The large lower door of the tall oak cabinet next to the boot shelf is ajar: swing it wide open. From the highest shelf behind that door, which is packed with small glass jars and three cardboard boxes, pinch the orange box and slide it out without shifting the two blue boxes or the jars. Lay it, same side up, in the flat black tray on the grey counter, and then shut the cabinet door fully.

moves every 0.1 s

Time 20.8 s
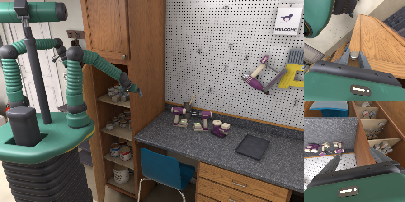C524 R465656636519572567404500527110e394563561 L364623644538592502493501600031e292563579

L466499498501507501500
L466499499500507501500
L466499500500507501500
L466499501500507500500
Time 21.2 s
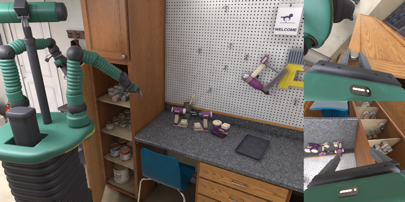C524 R465656636519572567404500527110e394563561 L351623645538592497507500600031e290563576

L466499502500507501500
L466499503500506501500
L467499504500506501500
L467499506500507501500
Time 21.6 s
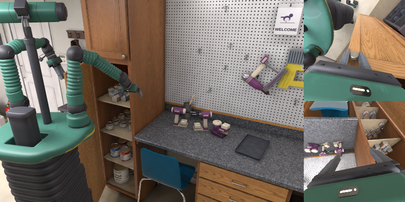C524 R465656636519572567404500527110e394563561 L338623647538592492519500598031e289563576

L467499507500507500500
L467499508500507500500
L468499509501507501500
L470499509501506501500
